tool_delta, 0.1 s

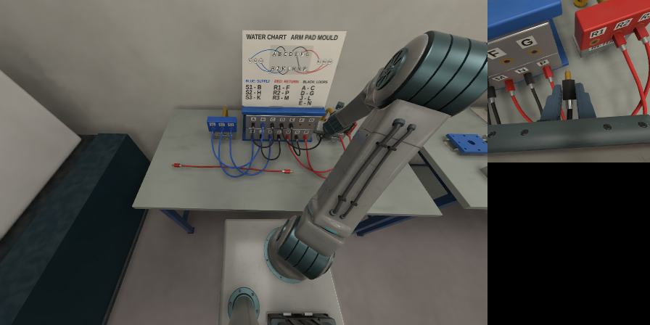R 380 568 568, 17 82 54, 96 -1 -29, 19. Base. Head 0 55. Camera 1536, 0 82 57, 100 0 0

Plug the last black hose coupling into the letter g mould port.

R504478519510501485481 B500500500 E500500
